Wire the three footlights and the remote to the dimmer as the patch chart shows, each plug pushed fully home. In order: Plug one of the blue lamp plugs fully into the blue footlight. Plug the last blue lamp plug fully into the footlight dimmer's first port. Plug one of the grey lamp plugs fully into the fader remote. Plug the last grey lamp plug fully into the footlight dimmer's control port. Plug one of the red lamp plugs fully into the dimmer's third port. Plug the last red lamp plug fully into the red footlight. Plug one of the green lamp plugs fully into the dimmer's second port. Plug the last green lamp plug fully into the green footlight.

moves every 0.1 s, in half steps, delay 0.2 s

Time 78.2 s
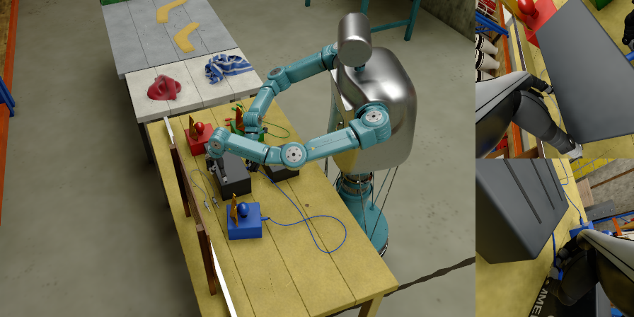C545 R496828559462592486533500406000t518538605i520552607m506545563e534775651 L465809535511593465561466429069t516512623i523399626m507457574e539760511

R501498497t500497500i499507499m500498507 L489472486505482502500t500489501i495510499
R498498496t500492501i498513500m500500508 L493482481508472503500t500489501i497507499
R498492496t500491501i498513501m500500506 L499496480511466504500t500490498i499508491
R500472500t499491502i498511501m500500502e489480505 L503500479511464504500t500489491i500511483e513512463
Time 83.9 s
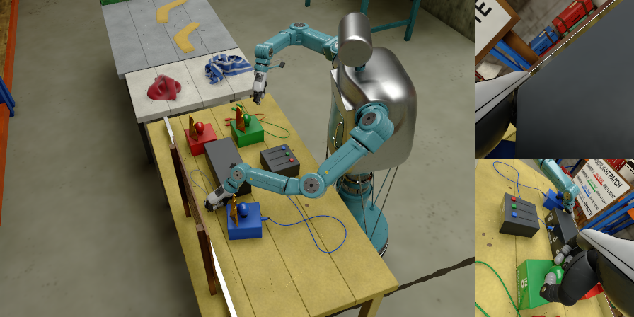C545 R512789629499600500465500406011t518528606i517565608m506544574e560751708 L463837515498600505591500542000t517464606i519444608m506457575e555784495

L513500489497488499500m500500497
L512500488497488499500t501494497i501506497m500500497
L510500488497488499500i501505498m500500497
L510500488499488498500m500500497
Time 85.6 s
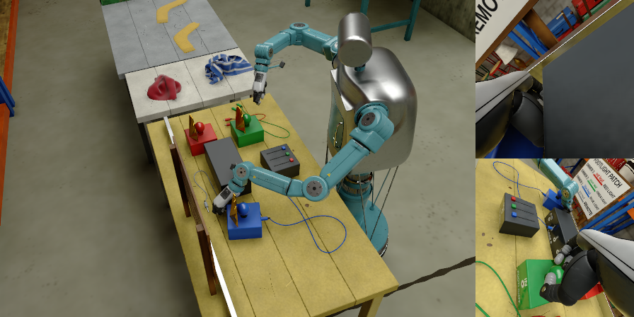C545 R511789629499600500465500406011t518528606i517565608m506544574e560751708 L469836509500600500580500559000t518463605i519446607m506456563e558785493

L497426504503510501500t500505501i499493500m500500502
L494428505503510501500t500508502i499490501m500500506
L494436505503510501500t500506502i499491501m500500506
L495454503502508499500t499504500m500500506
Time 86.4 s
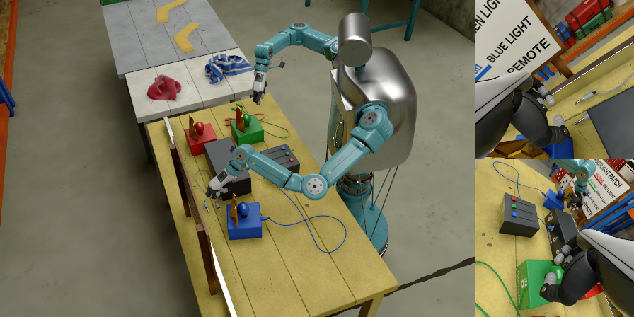C545 R512789629499600500465500406011t518528606i517565608m506544574e560751708 L468811510499600503586500551011t517472606i518435608m506457572e555776487

L487530515504514505500
L485538520505518502500
L482540522505520502500
L483544520506520504500
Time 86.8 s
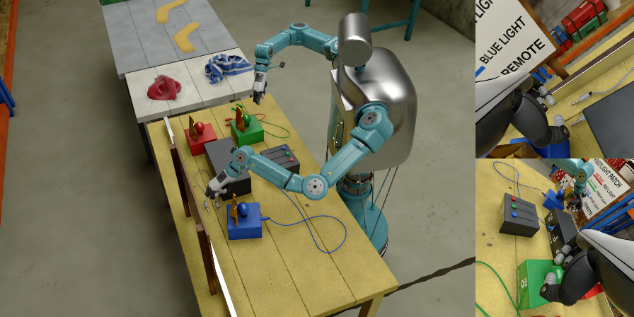C545 R512789629499600500465500406011t518528606i517565608m506544574e560751708 L467814512497600505589500546012t518472607i518434608m506457574e556777488

L486550516506516504500
L492554511504510503500
L496554506
L498550501500502500500
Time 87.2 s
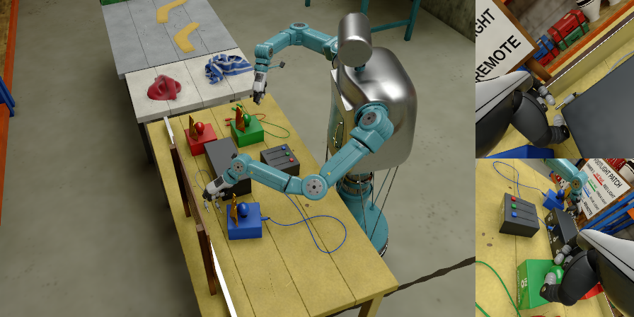C545 R512789629499600500465500406011t518528606i517565608m506544574e560751708 L463823516497600509594500533012t518472607i518434608m506457574e556780490

L498542501
L500534500e502504504
L500526500
L499512498
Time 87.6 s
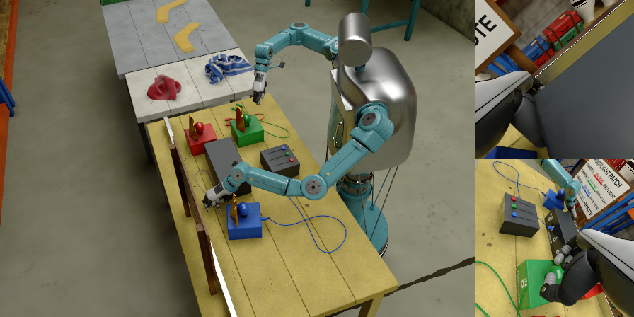C545 R512789629499600500465500406011t518528606i517565608m506544574e560751708 L462834517497599510595500531012t518472607i518434608m506457574e556784493

hold
hold
hold
Lt500497500i500503500
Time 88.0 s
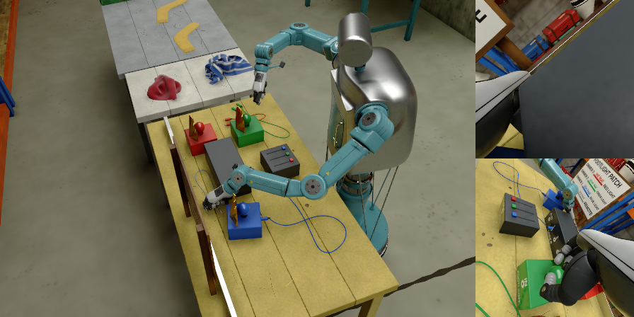C545 R512789629499600500465500406011t518528606i517565608m506544574e560751708 L462837517497599510595500531011t518472606i518434608m506457574e556784494

Lt500495500i500505500
hold
Li501505500
Lt500498500i501505500
Li501505500
Lt500501499i500501499
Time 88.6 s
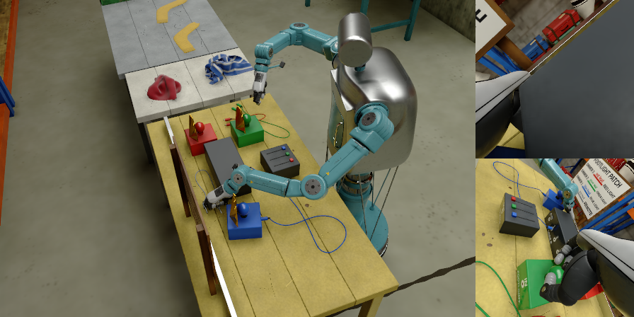C545 R512789629499600500465500406011t518528606i517565608m506544574e560751708 L462837517497599510595500531005t518468606i518439608m506457574e556784494

Lt500498498i500502498m500500498
L502492499t501495497i501504497m500500497
L502476499i501505497
L499458498t501494498i501507498m500500497
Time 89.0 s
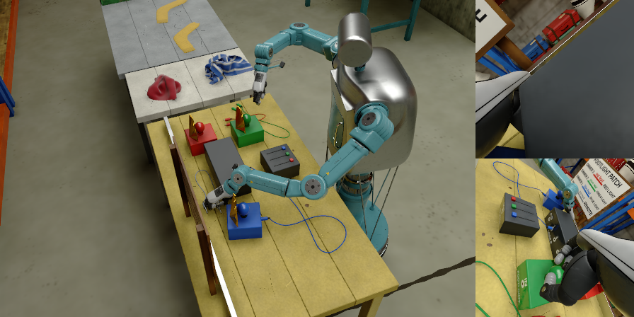C545 R512789629499600500465500406011t518528606i517565608m506544574e560751708 L462837517497599510595500531004t518468606i519441607m506457574e556784494

L499446498500498500500m500500497
L500446496500490500500m500500497
L503450492500482500500t500493497m500500497
L503458492500478500500m500500497
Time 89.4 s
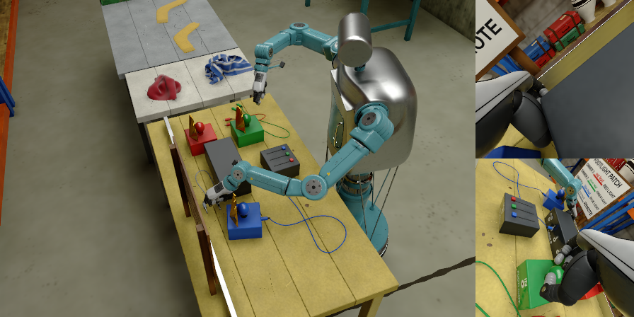C545 R512789629499600500465500406011t518528606i517565608m506544574e560751708 L463829517497599510595500532002t518466606i519442607m506456570e556782491

L502464495500476500500
L503466496500476500500t501494497i501507496m500500497
L504466494500476500500
L502468495500476500500
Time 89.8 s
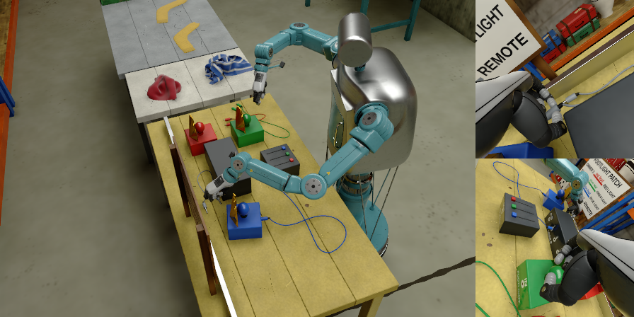C545 R512789629499600500465500406011t518528606i517565608m506544574e560751708 L463820515495599509589500546002t517466606i519442608m506456566e555780491

L503474496500480500500m500499498
L502484499500488500500
hold
hold
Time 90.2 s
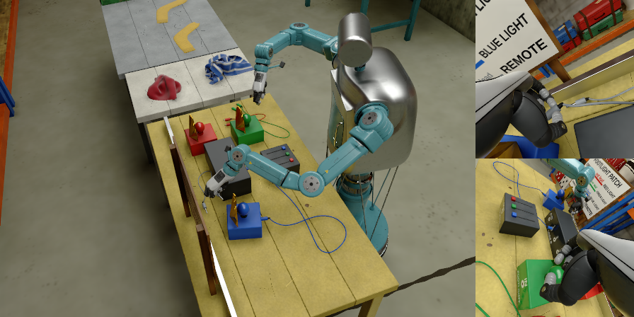C545 R512789629499600500465500406011t518528606i517565608m506544574e560751708 L463813514493599508580500560002t518466606i518443608m506456564e553778493

hold
hold
hold
Rt499494501i499506500 L502498499499492498500t501493497i502508496
Rt498489501i498512500 L503498501498482496500
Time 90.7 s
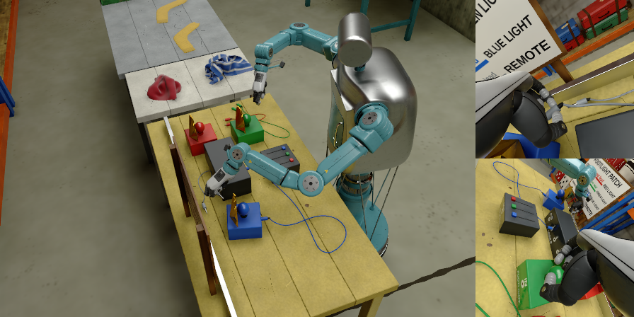C545 R512789629499600500465500406011t518528606i517565608m506544574e560751708 L463812514493599508578500562002t518466606i518443608m506455563e553778493

Rt498485505i498516505 L504498503498478496500
Rt497484512i498518514 L505496502496476497500
Rt499484516i499517517 L504494500497476499500
Rt500481513i500517512 L503494501499476498500
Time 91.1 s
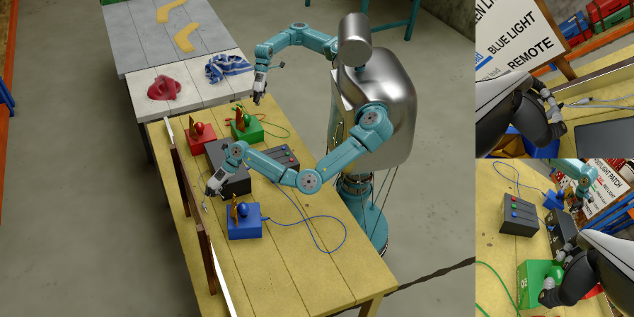C545 R512789629499600500465500406022t517521607i516573608m506544574e560751708 L464812514494600507573500568002t518466606i519443608m506455563e551777496

Rt503481506i501516503 L505496502498476496500e485488519
Rt502486500i501511498 L512498505497476495500
Rt499492499 L534500510496482497500
Rt498496499 L560502518496492497500
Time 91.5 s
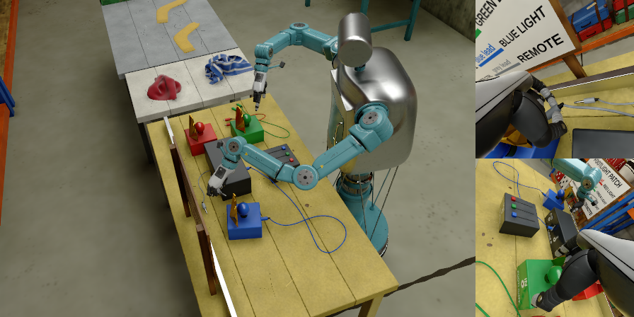C545 R512789629499600500465500406060t516497625i515599626m506544574e560751708 L465811514495600504558499582002t518466606i520443608m506455563e548776500

L574502519498498496500
L577502520498500496500
L578502522497502495500e528522475
L577500525498504496500e516486455
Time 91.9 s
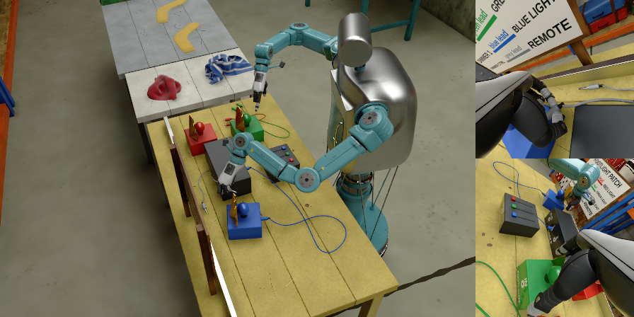C545 R512789629499600500465500406069t515488623i516601625m506544574e560751708 L474811516496600502551500586002t518466606i520443608m506455563e552780498

L577502525500508496500e505452437
L579506520499510494500e504444440
L570510515499516494500e513466454
L554512511500524496500e523488464
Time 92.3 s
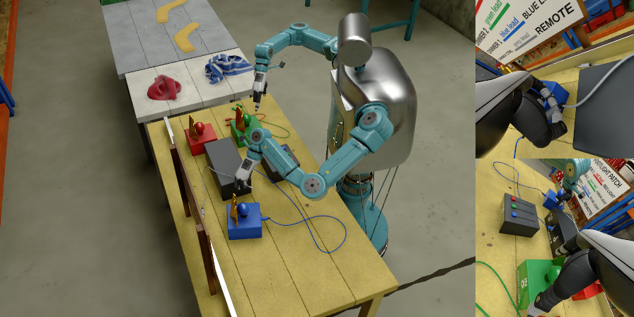C545 R512789629499600500465500406070t515488623i516601625m506544574e560751708 L493811522498600500553501585002t518466606i520443608m506455563e555778489

L539512508501528497500
L530512503501528497500
L526512503501528497500
L524510504502528499500
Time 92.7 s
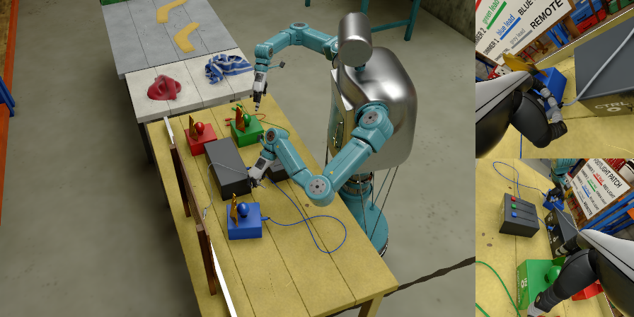C545 R512789629499600500465500407070t515488623i516601625m506544574e560751708 L505814524500600500566501575002t518466606i520443608m506455563e560774480

L526510503500528500500
L528510502500528500500
L528510502500528500500
L528510502502528499500
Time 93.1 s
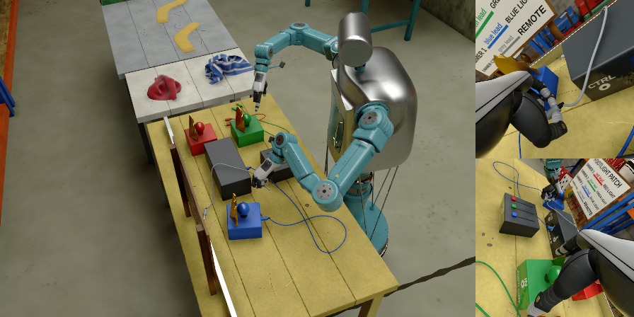C545 R512789629499600500465500406070t515488623i516601625m506544574e560751708 L511816525500600500580500560002t518466606i520443608m506455563e565774474

L528510502502528499500
L526510503500528500500
L523510502500528500500
L523510502500526500500
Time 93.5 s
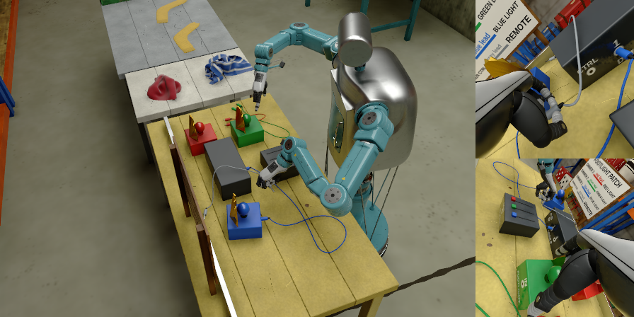C545 R512789629499600500465500406070t515488623i516601625m506544574e560751708 L517818526500600500591500542002t518466606i520443608m506455563e572772469

L523510502502524499500t502492496
L519508502502520499500
L512504501500512500500
hold
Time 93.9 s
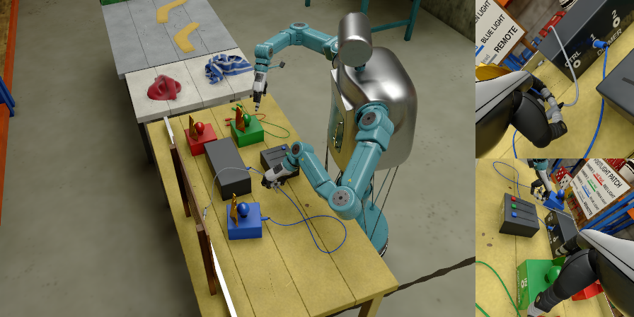C545 R512789629499600500465500406070t515488623i516601625m506544574e560751708 L522820526500600500597500523002t518466606i520443608m506455563e578770464

hold
hold
hold
L505500487500508500500
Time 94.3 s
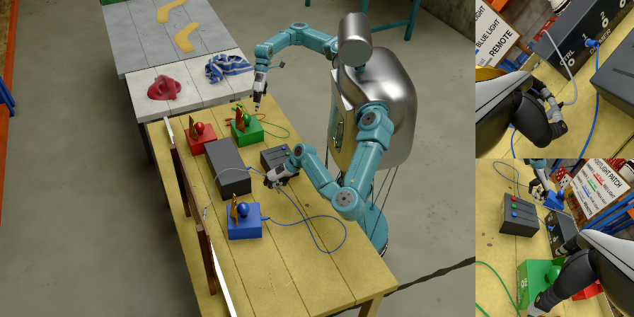C545 R511789629499600500465500407070t515488623i516601625m506544574e560751708 L524821527500600500598500518002t519466606i520443608m506455563e579770463

L511500472500516500500
L516498465500520500500
L517498463500522500500
L515500462500524500500
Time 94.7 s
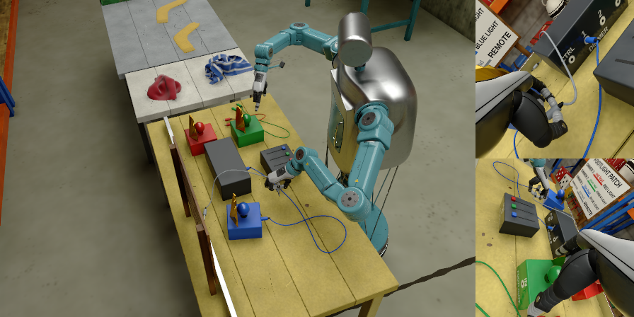C545 R512789628499600500465500406070t515488623i516601625m506544574e560751708 L525821523500600500599500510002t519466606i520443608m506455563e583767460

L514502460500524500500
L516502459500524500500
L518502460502524499500
L517502463502522499500
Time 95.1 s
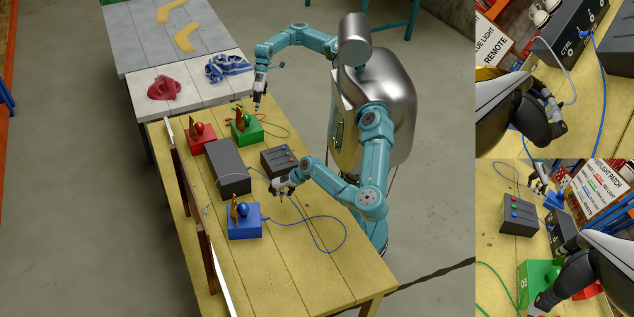C545 R511789629499600500465500406070t515488623i516601625m506544574e560751708 L528821516500600499600500494002t519466606i520443608m506455563e594758454

L516502465500522500500
L515500471500522500500
L516500474500522500500
L515500477500520500500
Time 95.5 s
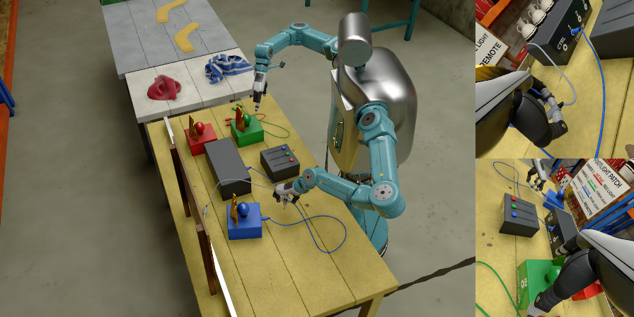C545 R512789629499600500465500406070t515488623i516601625m506544574e560751708 L532821507500600500597500475002t519466606i520443608m506455563e604750451

L515500481500520500500
L515500481500520500500
L515500481502520499500
L516500483501522497500
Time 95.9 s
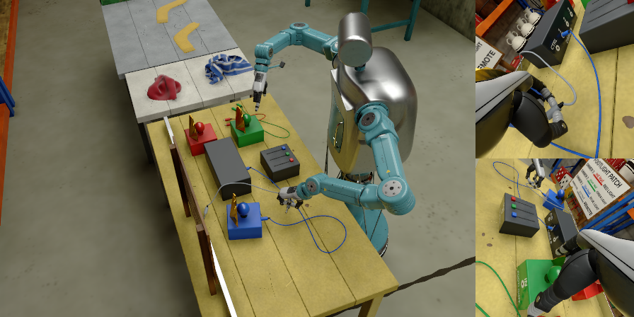C545 R512789629499600500465500406070t515488623i516601625m506544574e560751708 L536821502500600500592500460002t519466606i520443608m506455563e610745450

L516500483500522500500
L517500480500520500500
L515500481500520500500
L514500482500522500500
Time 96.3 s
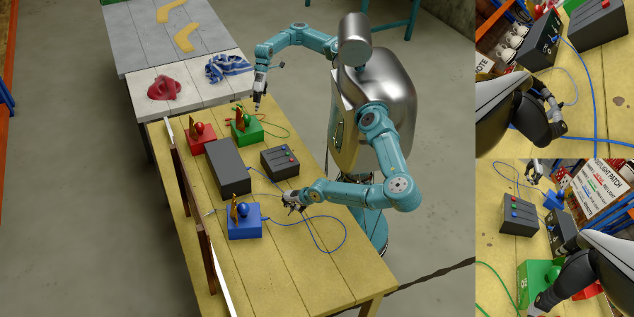C545 R511789629499600500465500406070t515488623i516601625m506544574e560751708 L539821498500600500584500446002t519466606i520443608m506455563e613741450

L513500480500520500500
L514500482499518498500
L514500487500516500500
L507500492500512500500
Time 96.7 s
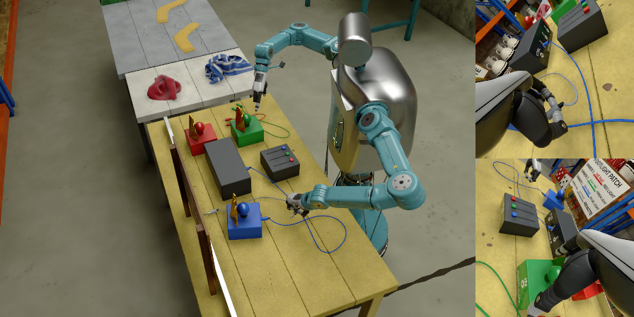C545 R511789629499600500465500406070t515488623i516601625m506544574e560751708 L543821494500600500576500435002t519466606i520443608m506455563e616739450

L503500496
hold
hold
B498498503
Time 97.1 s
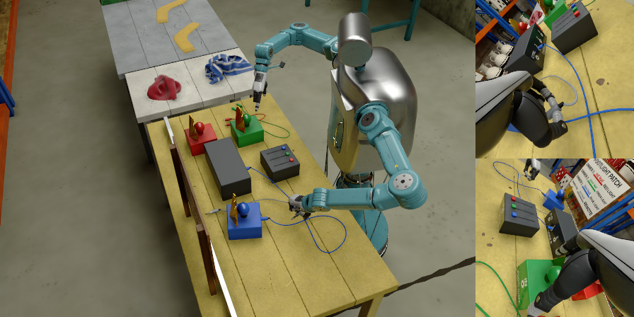C545 R512789629499600500465500406070t515488623i516601625m506544574e560751708 L544821492501600500571500430002t519466606i520443608m506455563e617738450

B492489513
B484476526
B476464537
B471457545
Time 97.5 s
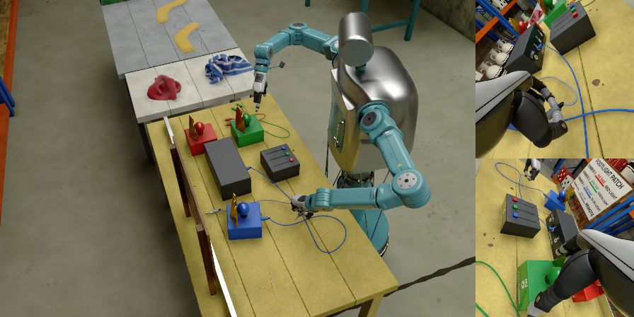C545 R512789628500600500467500406069t515488623i516601625m506544574e560751709 L548822493501600500573500432002t519466606i520443608m506455563e620738452

B469453549
B470453550
B472457546
B477465538
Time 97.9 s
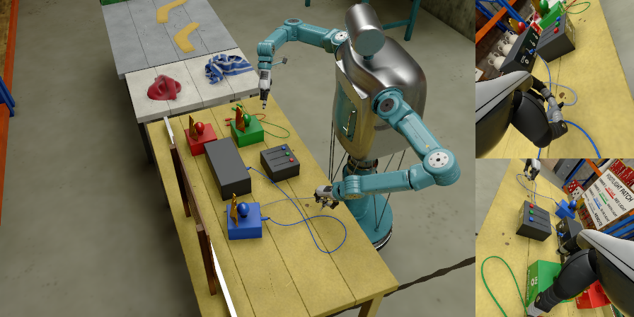C545 R519789633499600500481500402069t515488623i516601625m506544574e554751719 L574821504500600500582500443002t519466606i520443608m506455563e648738472

B484475526
L498502496500500500500 B492488513
hold
hold
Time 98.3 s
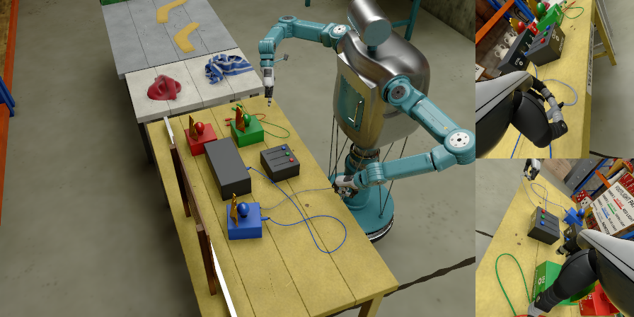C545 R522789637499600500491500400069t515488623i516601625m506544574e548751727 L590821515500600500587500452002t519466606i520443608m506455563e671738493

hold
hold
hold
hold
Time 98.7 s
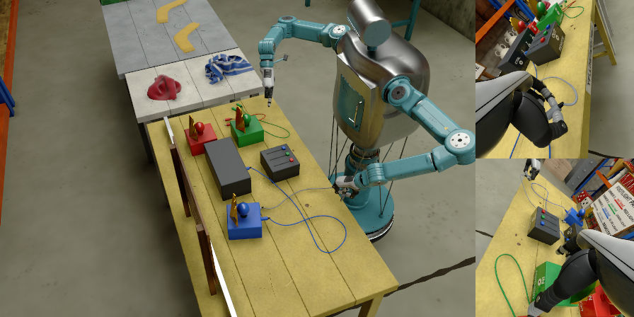C545 R522789636499600500491500400069t515488623i516601625m506544574e548751727 L590821514500600500588500452002t519466606i520443608m506455563e672738493

R498500496 L499500503500502500500
R489496477504498498500 L489500523500510500500
R477492453507496496500 L480502545500518500500
R465488428510496497500 L471506563500524500500
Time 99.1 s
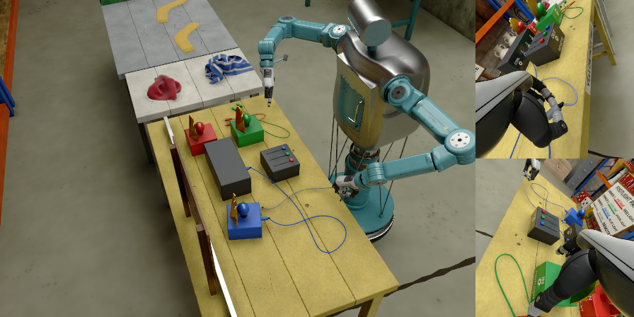C545 R522789636499600500491500400069t515488623i516601625m506544574e548751726 L590821515500600500587500451002t519466606i520443608m506455563e671738493

R459484416512494497500 L467506574500528500500
R458484409513492496500 L464504577500530500500
R457484407513494496500 L463502578500530500500
R457484407513494496500 L463502578500530500500
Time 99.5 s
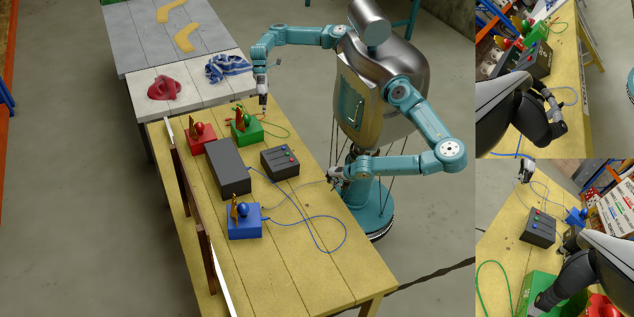C545 R515786623502600507495507400069t515488623i516601625m506544574e537751709 L585822527500600500578499437002t519466606i520443608m506455563e664745491

R459482411514494497500 L465502579501530502500
R467484427511496499500 L465504579501530502500
R476488447506496499500 L465504579500528500500e421544512
R487494473503498501500 L465502579500524500500e421538516
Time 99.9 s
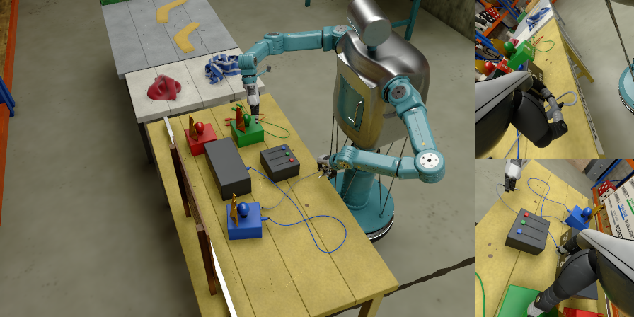C545 R505782602506598519501519402069t515488623i516601625m506544574e529747682 L576823546500600500559500419002t519466606i520443608m506455563e650757491

L468500576500520500500e426536521
L472500570500516500500e431534523
L473502567500512500500
L473502564501510502500t501493497i500508495
